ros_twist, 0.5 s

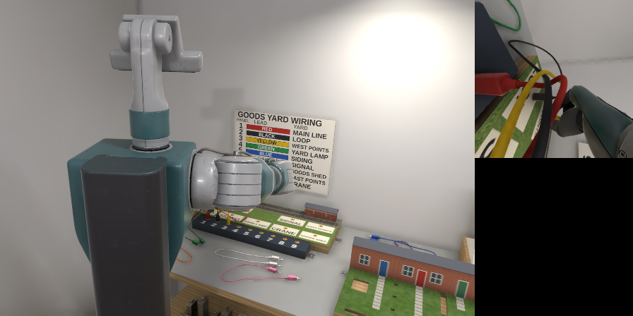R 785 -53 53, 67 -26 -70, 45 89 11, 0, tips 13 37 125, 16 58 127, 6 45 63, -10 43 56, -22 42 51. Camera -616 -199 675, 95 4 -30, 5 -100 2

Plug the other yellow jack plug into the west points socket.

twist: {linear: {x: 0.000, y: -0.002, z: -0.008}, angular: {x: 0.00, y: 0.00, z: 0.00}}
gripper: {position: 0.000}
thumb: {thumb_x: 0.001, thumb_y: 0.013, thumb_z: -0.009}
index: {index_x: 0.002, index_y: -0.015, index_z: -0.010}
middle: {middle_x: 0.000, middle_y: 0.000, middle_z: 0.000}
ring: {ring_x: 0.000, ring_y: 0.000, ring_z: 0.000}
little: {little_x: 0.000, little_y: 0.000, little_z: 0.000}
